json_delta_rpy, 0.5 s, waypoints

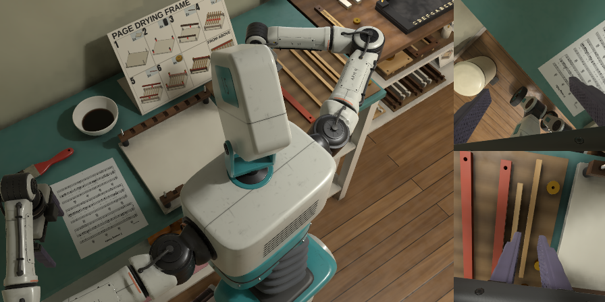R 409 -336 124, 0 0 -100, 12 99 0, 27. L 353 406 213, 0 0 -100, 77 -64 0, 128. Base. Camera -356 416 1438, 42 -35 -84, -66 -75 -2

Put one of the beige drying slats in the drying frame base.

{"right": {"position": {"x": -0.2, "y": -1.0, "z": -99.8}, "rotation": {"roll": 0.0, "pitch": 0.0, "yaw": -0.6}}, "left": {"position": {"x": 0.0, "y": -0.1, "z": 0.1}}}
